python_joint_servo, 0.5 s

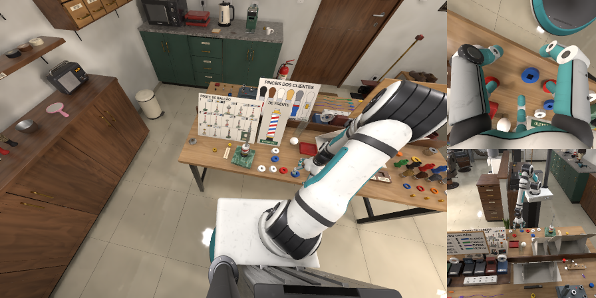R joints 41 38 120 -2 22 -91, 387 -286 64, -1 0 -100, 62 78 -1, 105, tips 0 -61 147, 58 -19 147, 35 49 147, -36 49 147, -58 -19 147. Torso joints 755. Base. Camera 12 187 888, 54 2 -84, 3 -100 0
arm.servo_j([0.712, 0.662, 2.098, -0.030, 0.387, -1.584])
arm.gripper.move(0.105)
arm.move_thumb(0.000, -0.061, 0.147)
arm.move_index(0.058, -0.019, 0.147)
arm.move_middle(0.035, 0.049, 0.147)
arm.move_ring(-0.036, 0.049, 0.147)
arm.move_little(-0.058, -0.019, 0.147)
torso.move(0.755)
base.move(0.000, 0.000, 0.000)

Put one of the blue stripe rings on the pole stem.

arm.servo_j([0.719, 0.689, 2.091, -0.063, 0.366, -1.585])
arm.gripper.move(0.104)
arm.move_middle(0.035, 0.048, 0.147)
arm.move_little(-0.057, -0.019, 0.147)
